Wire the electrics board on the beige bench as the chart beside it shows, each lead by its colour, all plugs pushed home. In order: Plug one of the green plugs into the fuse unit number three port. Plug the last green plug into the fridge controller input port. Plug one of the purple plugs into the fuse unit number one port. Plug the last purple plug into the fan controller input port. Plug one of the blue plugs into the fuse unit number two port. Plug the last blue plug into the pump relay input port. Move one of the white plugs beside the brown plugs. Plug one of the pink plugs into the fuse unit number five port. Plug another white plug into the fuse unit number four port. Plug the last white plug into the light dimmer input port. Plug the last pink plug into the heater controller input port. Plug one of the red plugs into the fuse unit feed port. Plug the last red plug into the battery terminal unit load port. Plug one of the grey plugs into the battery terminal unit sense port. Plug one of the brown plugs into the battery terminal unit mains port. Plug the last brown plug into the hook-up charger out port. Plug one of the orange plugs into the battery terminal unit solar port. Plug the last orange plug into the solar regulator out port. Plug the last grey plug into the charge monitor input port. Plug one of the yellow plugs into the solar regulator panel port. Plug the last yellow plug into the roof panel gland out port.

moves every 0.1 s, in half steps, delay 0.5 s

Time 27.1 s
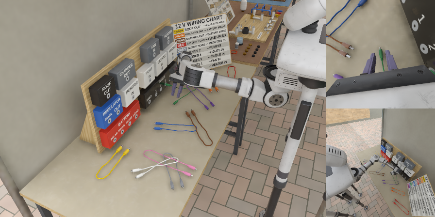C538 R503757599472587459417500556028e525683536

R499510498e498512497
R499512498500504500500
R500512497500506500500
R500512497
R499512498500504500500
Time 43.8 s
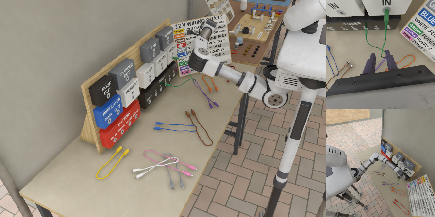C538 R530718635460591509522500598028e531667542

R502502499500498500500
R502504493500492500500
R505506486500486500500
R507508480500476503500
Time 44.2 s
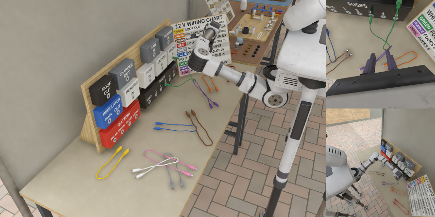C538 R536720629463593503509500600028e531666541

R511512474500470503500
R514514472500466503500e499504506
R514516472500466503500
R514516472500466503500
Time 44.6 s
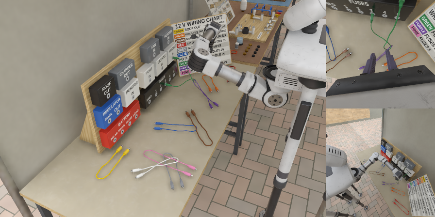C538 R537721628463593502505500600028e531666541

R514516472500466503500
R514514472497466502500
R514514472497468502500
R514514472498468501500
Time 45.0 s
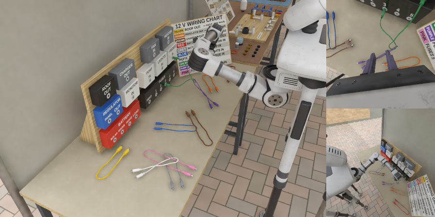C538 R539723623461592493483500598028e531666542

R514514472500466503500
R511514472498466501500
R511514472497466502500
R511514472497466502500
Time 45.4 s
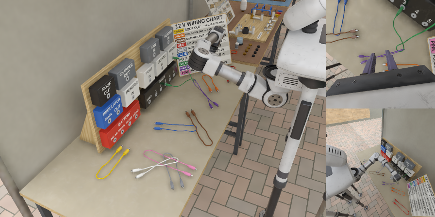C538 R542727617463591482458500591028e531667543

R514514472498466501500
R511516472498466501500
R511518472497466502500
R514516472497466502500
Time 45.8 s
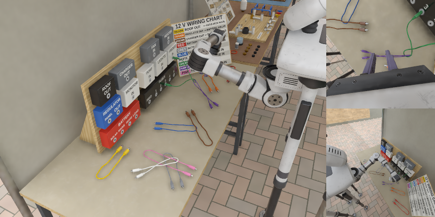C538 R545730611467590473437500578028e531667543

R515514474498468501500
R512520473497468500500
R511528472497466500500
R512538473497466500500
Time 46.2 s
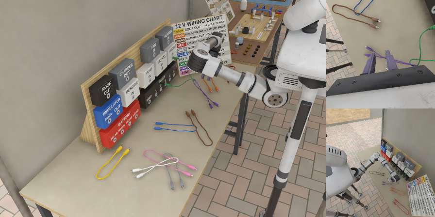C538 R547733604473589464419500559028e531668542

R514546475498466501500
R512550473498466501500
R512550473497466500500
R512548473497466500500
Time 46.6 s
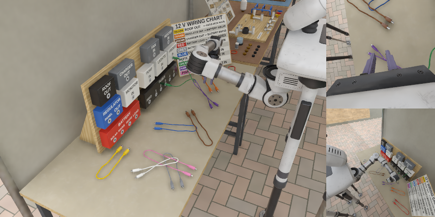C538 R550737598483588456407500537028e530670541

R512546476497468500500
R510538480499474498500
R506528485500482500500
R504514492500490500500
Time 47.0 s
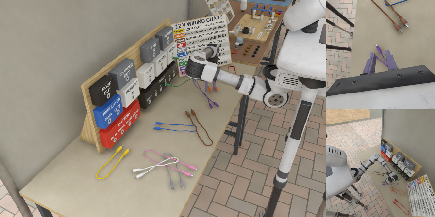C538 R553747593494587452401500512028e528674538

hold
R500500500
hold
hold
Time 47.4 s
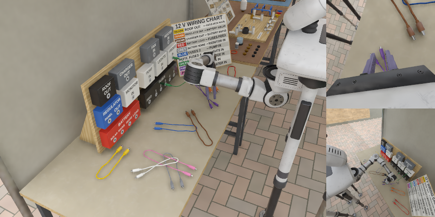C538 R555756588505587450400500491028e526680535

R499504498500498500500
R499510498
R496512498500498500500
R497512500501496502500
R499510498
R500510497500496500500
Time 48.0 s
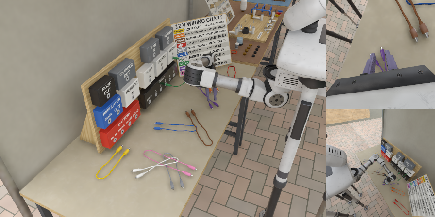C538 R555758587506587450401500488028e525681534

R500510497
R499508498500496500500
R499508498
R499510498500498500500
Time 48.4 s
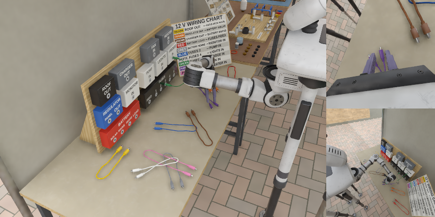C538 R555760587507587451401500485028e525682533

R499510498
R499510498
R499512498
R500512500
